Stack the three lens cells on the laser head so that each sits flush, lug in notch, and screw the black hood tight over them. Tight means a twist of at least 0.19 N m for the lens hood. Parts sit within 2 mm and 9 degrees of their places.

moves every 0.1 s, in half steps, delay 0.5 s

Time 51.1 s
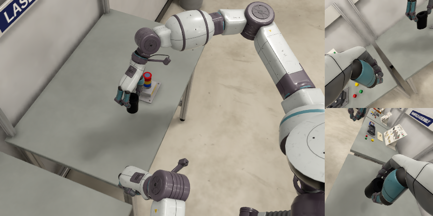C555 R482757446499600500436499423045t521523653i530589655m506587654e603703499 L491753343500600500589500454000t521449653i530434654m506436654e514725218

R535494616500494497500e515510505
R527512592501494499500
R517522560
R507520526
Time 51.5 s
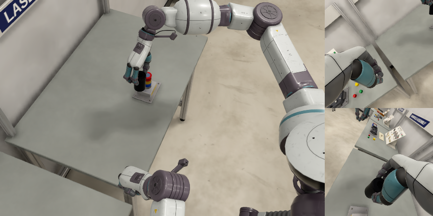C555 R490751474499600500441499419045t521523653i530589655m506587654e613706503 L491753343500600500589500454000t521449653i530434654m506436654e514725218

R502510509
hold
hold
hold
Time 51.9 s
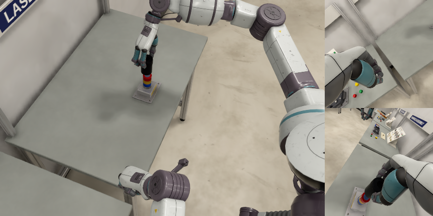C555 R495752492499600499445499417045t522523653i530589655m506587654e616708504 L491753343500600500589500454000t521449653i530434654m506436654e514725218

R500514497500500497500
R500530494
R500538494
R500534497
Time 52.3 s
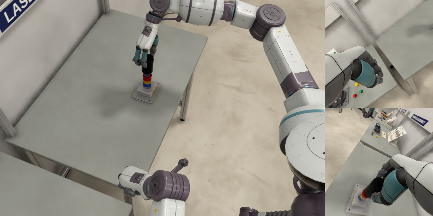C555 R496754494499600500445499417045t522523653i530589655m506587654e616709504 L491753343500600500589500454000t521449653i530434654m506436654e514725218

R500528500
R501522501
R501514501
hold
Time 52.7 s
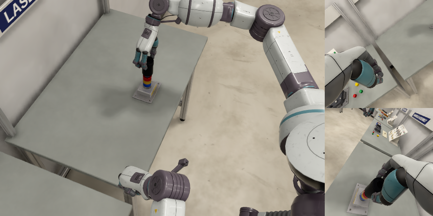C555 R496759493501600500445500417045t522523653i530589655m506587654e616710504 L491753343500600500589500454000t521449653i530434654m506436654e514725218

hold
hold
R500518500
R500542500501500501500
